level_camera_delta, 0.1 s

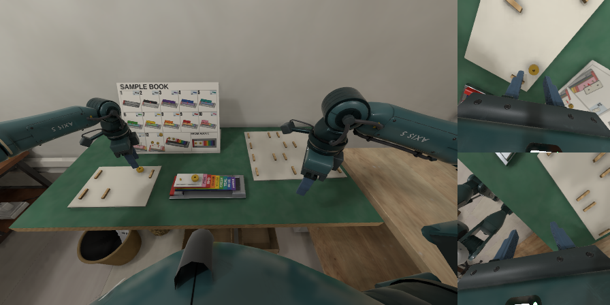R 204 338 251, 0 100 0, 46 0 89, 66. L -357 419 401, 0 100 0, -39 0 92, 40. Base. Camera 1366, 0 68 73, 100 0 0

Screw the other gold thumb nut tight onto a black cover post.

R500500500 L500508499500482500500 B500500500
